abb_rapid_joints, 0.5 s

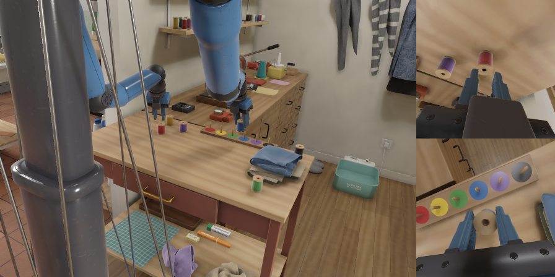R joints -16 37 51 -11 -69 -150, 705 -78 935, 36 -7 -93, -21 -98 0, 35. L joints 2 12 87 -9 -78 -157, 589 263 916, 34 16 -93, -41 91 0, 26. Torso joints 795. Base. Camera -476 -504 1419, 82 40 -42, 47 -88 7
T_ROB_R: MoveAbsJ [-15.9,37.2,50.7,-10.5,-68.8,-149.9], vmax, fine, tool0;
T_ROB_R: g_MoveTo 34.9;
T_ROB_L: MoveAbsJ [1.7,12.1,86.8,-8.5,-78.4,-157.0], vmax, fine, tool0;
T_ROB_L: g_MoveTo 25.9;
Set_torso [794.7];
Set_base [0.0,0.0,0.0];

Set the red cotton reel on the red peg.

T_ROB_R: MoveAbsJ [-15.8,37.4,50.2,-10.5,-68.5,-149.9], vmax, fine, tool0;
T_ROB_R: g_MoveTo 29.1;
T_ROB_L: MoveAbsJ [1.6,12.2,86.5,-8.6,-78.3,-156.9], vmax, fine, tool0;
Set_base [6.0,-0.9,0.0];
